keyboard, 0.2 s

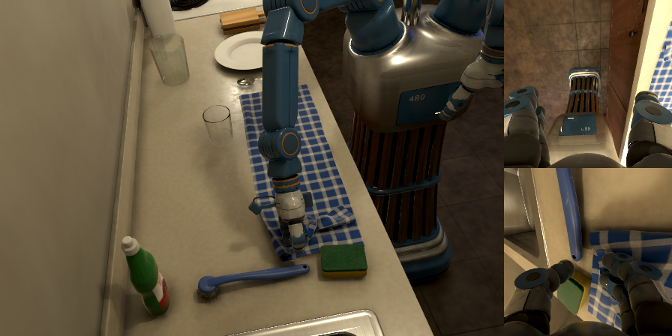R 4 805 574, 8 82 -56, -12 57 81, 32, tips 0 -28 116, 15 27 117, -15 27 117. L 408 601 733, 0 100 0, -99 0 -14, 115, tips 0 72 116, 15 -71 117, -15 -71 117. Camera 850, -8 70 71, 99 12 0

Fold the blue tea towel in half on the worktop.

R> a1 r16 w4 x1
